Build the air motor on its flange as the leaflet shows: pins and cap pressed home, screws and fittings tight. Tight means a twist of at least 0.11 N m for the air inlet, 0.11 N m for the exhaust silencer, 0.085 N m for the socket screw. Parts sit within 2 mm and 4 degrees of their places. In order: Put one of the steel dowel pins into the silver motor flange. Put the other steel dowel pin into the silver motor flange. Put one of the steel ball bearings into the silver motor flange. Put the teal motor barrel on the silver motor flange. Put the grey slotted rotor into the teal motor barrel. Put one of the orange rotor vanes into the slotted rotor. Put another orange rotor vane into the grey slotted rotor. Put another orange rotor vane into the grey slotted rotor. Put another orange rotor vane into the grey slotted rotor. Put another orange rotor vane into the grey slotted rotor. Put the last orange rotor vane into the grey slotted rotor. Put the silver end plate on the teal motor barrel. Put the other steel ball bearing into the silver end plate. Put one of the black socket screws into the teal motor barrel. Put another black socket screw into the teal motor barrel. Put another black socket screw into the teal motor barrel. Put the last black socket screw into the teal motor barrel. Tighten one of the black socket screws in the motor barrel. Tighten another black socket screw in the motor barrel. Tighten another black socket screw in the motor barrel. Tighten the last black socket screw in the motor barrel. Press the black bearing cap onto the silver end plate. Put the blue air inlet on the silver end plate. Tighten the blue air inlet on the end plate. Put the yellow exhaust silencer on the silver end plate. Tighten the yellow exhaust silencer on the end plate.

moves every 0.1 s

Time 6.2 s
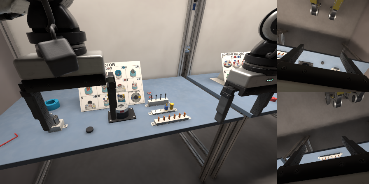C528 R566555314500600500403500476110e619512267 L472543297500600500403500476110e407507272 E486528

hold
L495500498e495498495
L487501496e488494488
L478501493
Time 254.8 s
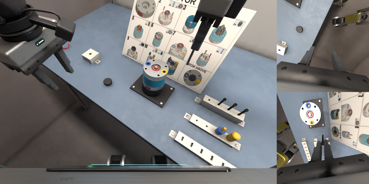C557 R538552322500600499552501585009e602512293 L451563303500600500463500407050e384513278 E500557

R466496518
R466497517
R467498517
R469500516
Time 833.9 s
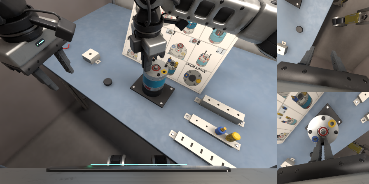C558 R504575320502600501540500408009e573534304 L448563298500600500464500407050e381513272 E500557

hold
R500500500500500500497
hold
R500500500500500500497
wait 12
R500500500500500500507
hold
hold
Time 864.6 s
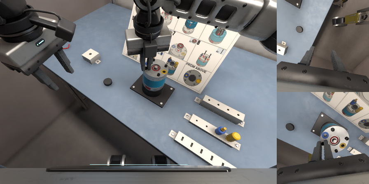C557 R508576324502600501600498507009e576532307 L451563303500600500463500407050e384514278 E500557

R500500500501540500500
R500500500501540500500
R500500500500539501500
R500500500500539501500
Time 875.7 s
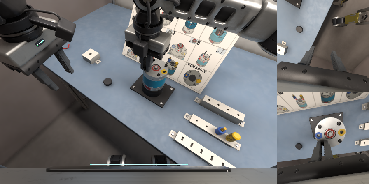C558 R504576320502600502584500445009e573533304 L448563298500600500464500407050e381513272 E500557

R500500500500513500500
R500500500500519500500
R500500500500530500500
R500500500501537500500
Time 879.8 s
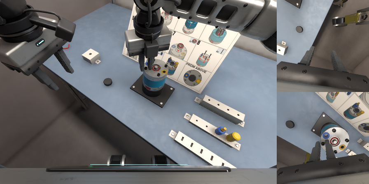C558 R504576320501600502595498530016e573532304 L448563298500600500464500407050e381513272 E500557

R500500500500470500500
R500500500499470500500
R500500500499469500500
R500500500500469500500
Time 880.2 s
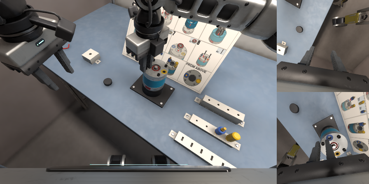C558 R504576320500600502572499570016e574531304 L448563298500600500464500407050e381513272 E500557

R500500500500470500500
R500500500500470499500
R500500500500470499500
R500500500499469500500
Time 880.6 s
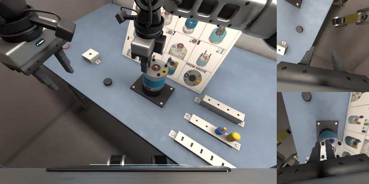C558 R504576320500600502533498594016e574530304 L448563298500600500464500407050e381513272 E500557

R500500500499469500500
R500500500500470500500
R500500499500470500500
R500500500500470500500
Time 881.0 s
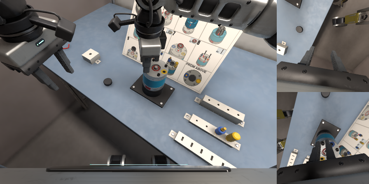C558 R504576320500600501487499599016e574530303 L448563298500600500464500407050e381513272 E500557

R500500500499469500500
R500500500499476500500
R500500500500489500500
hold
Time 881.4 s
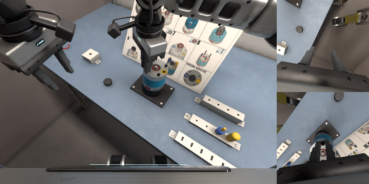C558 R504576320500600500461499592016e574530303 L448563298500600500464500407050e381513272 E500557

hold
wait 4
R499500500500500500493
hold
R500500500500500500496
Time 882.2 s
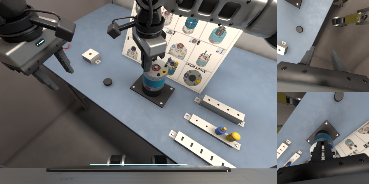C557 R508576324500600500462499593009e577531307 L451563303500600500463500407050e384514278 E500557

hold
hold
R500500500500500500497
R500500500500500500497
R500500500500500500497
R500500500500500500497
R500500500500500500497
R500500500500500500497
R500500500500500500497
R500500500500500500497
R500500500500500500497
R500500500500500500497
hold
R500500500500500500497
hold
R500500500500500500497
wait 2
R500500500500500500497
R500500500500500500497
R500500500500500500497
R500500500500500500497
R500500500500500500497
R500500500500507500500
R500500500500520500500
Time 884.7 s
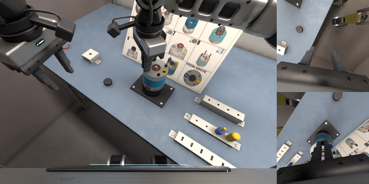C558 R504576320500600500468499595009e574530303 L448563298500600500464500407050e381513272 E500557

R500500500500529500500
R500500500501527500500
R500500500501518500500
R500500500500512500500
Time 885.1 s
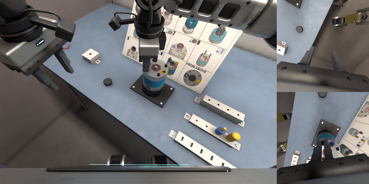C558 R504576320500600501502499600009e574530303 L448563298500600500464500407050e381513272 E500557

R500500500500510500500
R500500500500510500500
R500500500500511500497
R500500500500511500497
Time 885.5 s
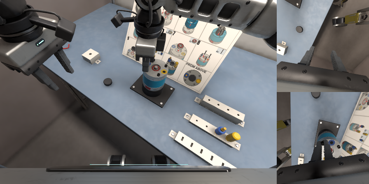C558 R504576320500600501519499598009e574530304 L448563298500600500464500407050e381513272 E500557

R500500500500510500497
R500500500500510500500
R500500500500515501497
R500500500501524501500
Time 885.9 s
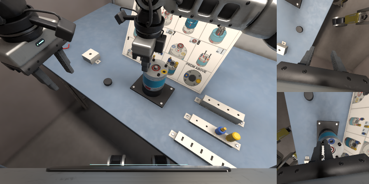C558 R504576320500600501539499592009e574531303 L448563298500600500464500407050e381513272 E500557

R500500500501529500500
R500500500500526500500
R500500500500519500500
R500500500500513500500
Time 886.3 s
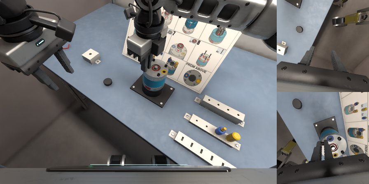C558 R504575320500600502567498574009e574531303 L448563298500600500464500407050e381513272 E500557

R500500500500511500500
R500500500500510500500
R500500500500510500500
R500500500500511500500
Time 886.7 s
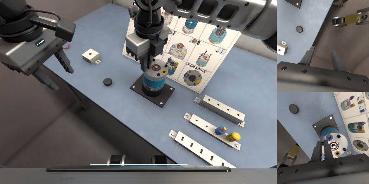C558 R504575320500600502578498562009e574531304 L448563298500600500464500407050e381513272 E500557

R500500500500511500500
R500500500500510500500
R500500500500508500500
hold
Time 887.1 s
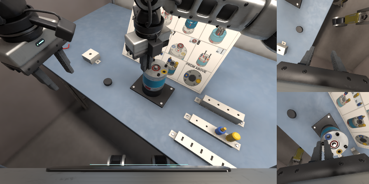C558 R504575320501600502586499551009e573531304 L448563298500600500464500407050e381513272 E500557

hold
R500500500500500500514
R500500500500500500507
hold
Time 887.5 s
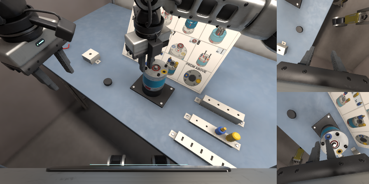C558 R504576320501600502586499551016e573531304 L448563298500600500464500407050e381513272 E500557

hold
hold
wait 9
R500500500500500500484
hold
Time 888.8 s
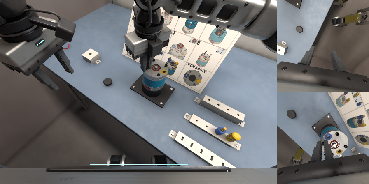C558 R504575320501600502586499551009e573531304 L448563298500600500464500407050e381513272 E500557

hold
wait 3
R500500499501505500500
R500500499501511500500
R500500499500513500500
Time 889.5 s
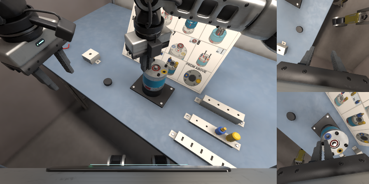C558 R504575320501600503590498544009e574531303 L448563298500600500464500407050e381513272 E500557

R500500500499513500500
R500500500500513501500
R500500501500513501500
R500500500500510500500
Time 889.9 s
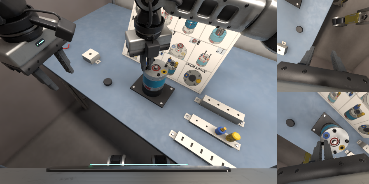C558 R504575320500600502597499526008e574532303 L448563298500600500464500407050e381513272 E500557

R500500500500506500500
R500500500500504500500
R500500500500505500500
R500500500500505500500
